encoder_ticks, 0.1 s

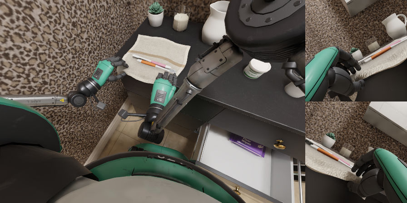R joints 110 -22 -141 113 30 -115 161, 414 65 857, 78 4 -62, 62 -10 78, 20, tips 15 28 125, 21 65 126, 4 62 126, -12 65 122, -28 90 109. L joints 10 89 -52 125 -88 -44 156, 446 240 853, 70 -36 -62, -59 18 -78, 22, tips 15 -28 125, 21 -64 125, 4 -65 126, -12 -65 122, -28 -67 110. Torso joints 221. Base. Head 14 55. Camera 132 18 1250, 43 14 -89, 24 -97 -4
3302,1792,448,3338,2388,741,3885,20,15,28,125,21,65,126,4,62,126,-12,65,122,-28,90,109,2161,3056,1457,3472,1048,1550,3819,22,15,-28,125,21,-64,125,4,-65,126,-12,-65,122,-28,-67,110,221,0,0,2048,2207,2674

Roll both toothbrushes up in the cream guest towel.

3306,1794,447,3336,2384,741,3883,11,15,33,125,21,59,126,4,56,126,-12,60,122,-27,91,108,2162,3049,1458,3465,1033,1540,3831,12,15,-32,125,21,-59,125,4,-59,126,-12,-60,122,-28,-61,109,221,0,0,2048,2206,2673
